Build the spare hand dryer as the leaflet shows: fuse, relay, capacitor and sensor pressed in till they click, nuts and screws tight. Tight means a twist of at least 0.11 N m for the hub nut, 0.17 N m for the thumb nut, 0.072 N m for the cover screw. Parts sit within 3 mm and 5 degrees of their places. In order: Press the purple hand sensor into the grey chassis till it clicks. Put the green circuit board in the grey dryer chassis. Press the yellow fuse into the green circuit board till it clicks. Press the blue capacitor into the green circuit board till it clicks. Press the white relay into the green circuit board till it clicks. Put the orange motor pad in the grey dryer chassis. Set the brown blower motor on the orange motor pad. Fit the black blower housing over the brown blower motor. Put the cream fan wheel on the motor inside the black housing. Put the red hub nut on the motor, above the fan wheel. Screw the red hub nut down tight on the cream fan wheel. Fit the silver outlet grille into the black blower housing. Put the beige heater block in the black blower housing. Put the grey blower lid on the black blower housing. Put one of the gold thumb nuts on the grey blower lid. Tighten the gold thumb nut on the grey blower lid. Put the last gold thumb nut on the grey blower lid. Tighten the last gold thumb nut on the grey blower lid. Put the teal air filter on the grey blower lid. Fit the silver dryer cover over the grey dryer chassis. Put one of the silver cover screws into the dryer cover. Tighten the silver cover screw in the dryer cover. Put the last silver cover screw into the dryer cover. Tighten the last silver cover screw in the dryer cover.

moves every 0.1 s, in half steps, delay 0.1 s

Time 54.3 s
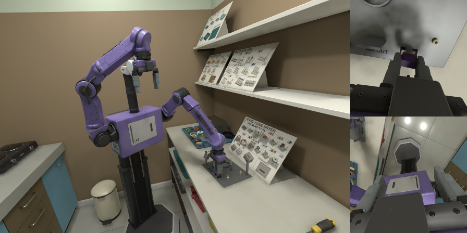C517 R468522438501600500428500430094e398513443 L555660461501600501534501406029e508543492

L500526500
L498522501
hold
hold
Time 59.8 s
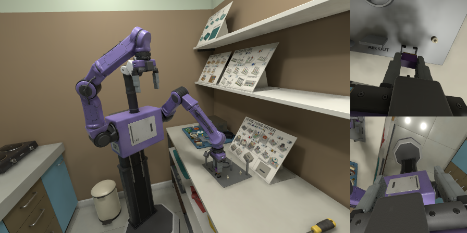C517 R468522438501600500428500430094e398513443 L555656461501600501534500406029e506541493

hold
L498512501509500506500
L500526503517500510500
L500536503518502512500e528542485
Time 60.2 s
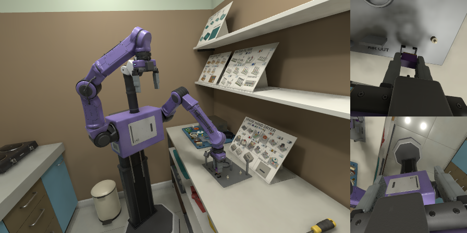C517 R468522438501600500428500430094e398513443 L555656461500600502534502406029e507543492

L501538502e531534492
L501534502505500504500
L501528502
L500518500
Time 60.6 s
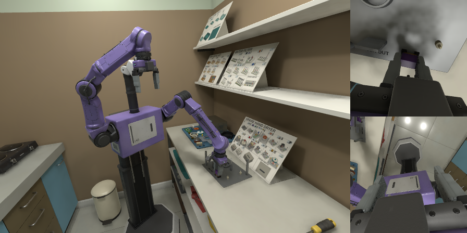C517 R468522438500600500428500430094e398513443 L555662461496599509534510406029e510547491

hold
L501514502
hold
hold
